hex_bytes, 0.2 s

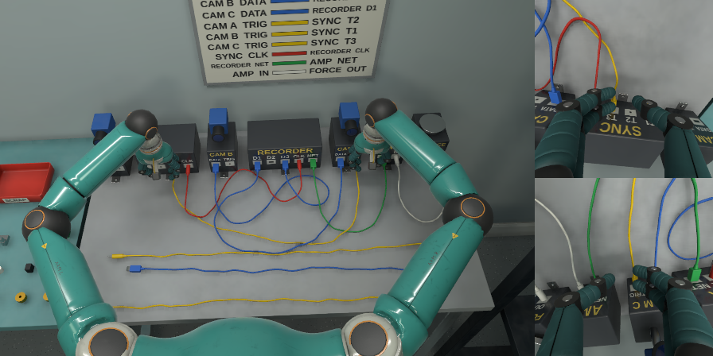R 237 1037 779, 1 99 13, -100 0 8, 23, tips 0 -21 146, 12 20 147, -12 19 147. L -314 1037 760, -1 99 13, -99 1 -15, 22, tips 0 20 145, 12 -19 146, -12 -19 147. Base. Camera 1913, -2 81 58, 100 3 0

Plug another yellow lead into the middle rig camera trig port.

8D072C7D38378319C6D048008008008008008008008008008CE8A77D07C383163CCFF800800800800800800800800800800800800
